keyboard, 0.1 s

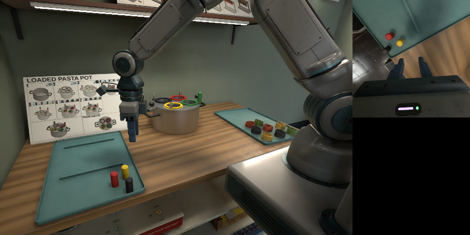R -130 282 532, 0 100 0, -2 0 100, 36. Base. Camera 1308, 1 38 93, 100 -2 0

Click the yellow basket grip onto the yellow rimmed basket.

> a7 f12 s9 q1
